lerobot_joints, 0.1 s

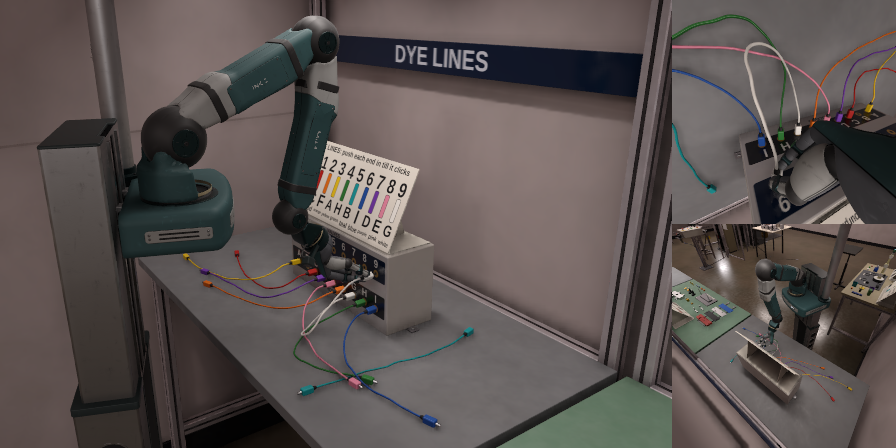R joints -23 57 140 -61 -121, 439 124 147, 91 -17 -37, -17 67 -72, 1, tips 15 35 123, 17 58 125, 6 45 63. Torso joints 878. Base. Camera 118 -1139 737, 19 92 -34, 98 -21 -1
{"j1.pos": -23.4, "j2.pos": 57.0, "j3.pos": 140.4, "j4.pos": -60.7, "j5.pos": -121.2, "grip.pos": 1, "thumb_x.pos": 14.5, "thumb_y.pos": 35.3, "thumb_z.pos": 123.2, "index_x.pos": 16.7, "index_y.pos": 57.7, "index_z.pos": 124.6, "middle_x.pos": 6.4, "middle_y.pos": 44.7, "middle_z.pos": 63.2, "t1.pos": 878.4, "forward.pos": 0.0, "left.pos": 0.0, "turn_left.pos": 0.0}

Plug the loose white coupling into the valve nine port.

{"j1.pos": -23.3, "j2.pos": 56.6, "j3.pos": 139.6, "j4.pos": -59.4, "j5.pos": -121.2, "grip.pos": 0, "thumb_x.pos": 18.5, "thumb_y.pos": 60.3, "thumb_z.pos": 113.2, "index_x.pos": 20.9, "index_y.pos": 31.5, "index_z.pos": 111.7, "middle_x.pos": 6.4, "middle_y.pos": 44.8, "middle_z.pos": 63.1, "t1.pos": 878.4, "forward.pos": 0.3, "left.pos": 0.0, "turn_left.pos": 0.0}
